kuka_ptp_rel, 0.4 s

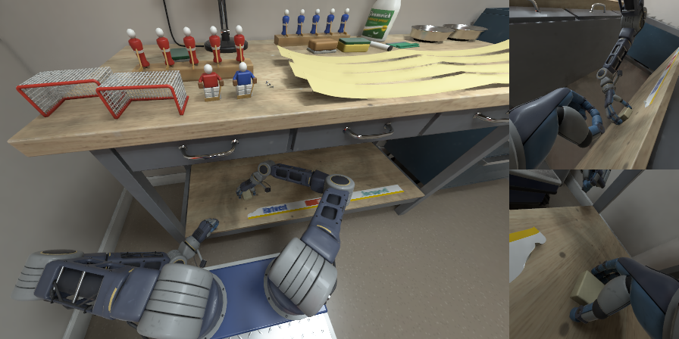R joints 52 102 76 99 -75 52 -53, 658 -66 263, 0 0 -100, 0 100 0, 67, tips 12 0 104, 18 79 106, 3 80 105, -11 79 102. L joints 73 91 23 133 -101 -56 -34, 499 92 313, 57 -60 -56, -38 41 -83, 0, tips 14 -34 90, 16 -42 91, 6 -38 53, -8 -36 47. Torso joints 67. Head -10 48. Camera 139 -14 1057, 66 -12 -75, -18 -98 0

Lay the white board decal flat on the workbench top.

R: PTP_REL {A1 2.15, A2 -3.87, A3 0.52, A4 6.00, A5 0.64, A6 -0.24, A7 4.06}
R: GRIP(66.2)
L: GRIP(0.2)
